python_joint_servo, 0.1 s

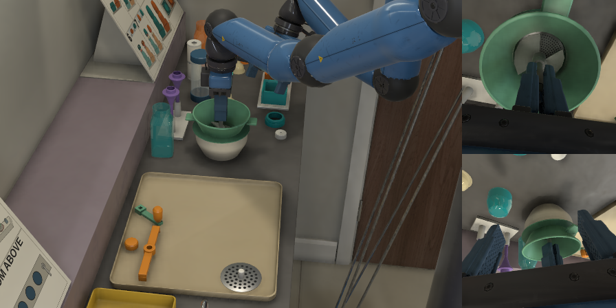R joints 48 -9 122 28 -111 -80, 343 -360 145, 32 30 -90, -69 73 1, 94. L joints -52 45 41 0 -86 52, 445 -256 108, 0 0 -100, 0 100 0, 9. Torso joints 806. Base. Camera 350 1219 1034, 4 -82 -58, -100 -6 3
right.servo_j([0.832, -0.157, 2.128, 0.490, -1.941, -1.398])
right.gripper.move(0.094)
left.servo_j([-0.912, 0.787, 0.715, 0.002, -1.507, 0.911])
left.gripper.move(0.009)
torso.move(0.806)
base.move(0.000, 0.000, 0.000)

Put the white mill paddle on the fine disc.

left.servo_j([-0.912, 0.788, 0.711, 0.002, -1.503, 0.911])
left.gripper.move(0.030)
